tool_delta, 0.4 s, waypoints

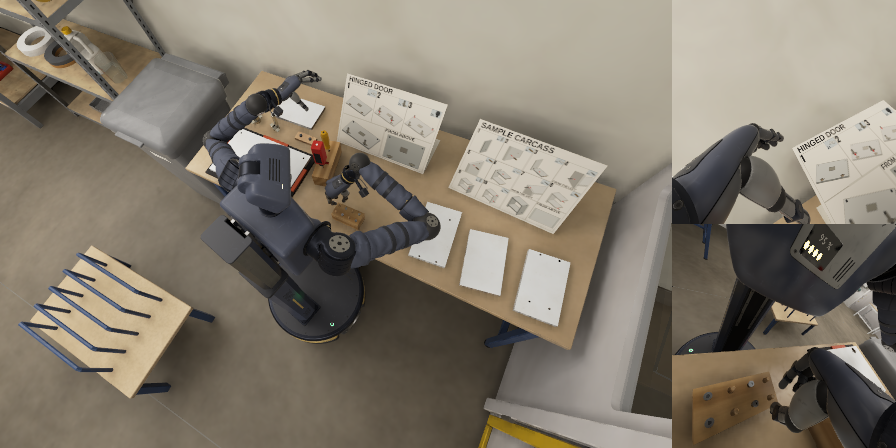R -127 1193 620, 0 100 0, -96 1 -28, 12, tips 15 25 124, 16 61 124, 7 44 73, -10 40 65, -21 39 59. L -203 969 969, 62 74 26, -48 62 -62, 96, tips 15 12 123, 21 -106 124, 4 -106 125, -13 -107 122, -28 -104 102. Base. Camera 1282, -10 91 40, 99 11 0

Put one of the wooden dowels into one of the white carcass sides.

R500501526500499499499t500503500i499504501m500500501r501500501l500500501 L500500500
